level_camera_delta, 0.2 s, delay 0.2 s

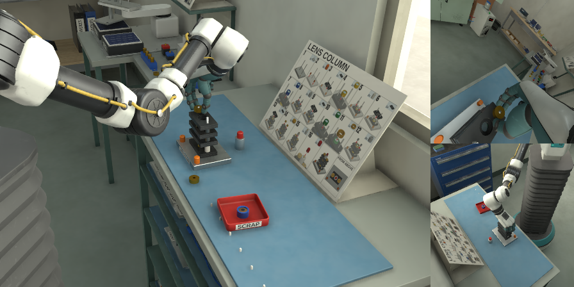R -38 584 1188, 0 100 0, -65 0 76, 23, tips 15 27 124, 24 65 126, 6 64 126, -10 40 66, -22 39 59. Base. Camera 1593, 1 51 86, 100 -1 0

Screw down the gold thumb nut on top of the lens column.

R499499500500456500483t501509498i499493499m500496499r500500498l500501498 B500500500
